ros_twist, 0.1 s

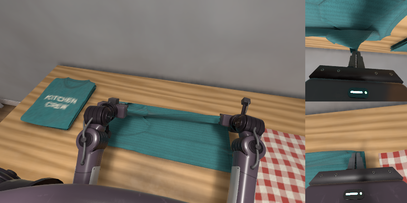R 552 -259 890, 63 0 -78, 0 -100 0, 3. L 484 235 954, 73 0 -68, 0 100 0, 2. Base. Head 12 52. Camera 127 15 1480, 61 12 -78, 20 -98 0

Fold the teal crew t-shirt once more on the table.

right_twist: {linear: {x: -0.043, y: -0.003, z: -0.039}, angular: {x: -0.01, y: -0.06, z: 0.00}}
right_gripper: {position: 0.000}
left_twist: {linear: {x: -0.109, y: 0.003, z: -0.105}, angular: {x: -0.03, y: 0.17, z: 0.03}}
left_gripper: {position: 0.005}
cmd_vel: {linear: {x: 0.000, y: 0.000}, angular: {z: 0.00}}
head: {pan: 0.00, tilt: 0.00}
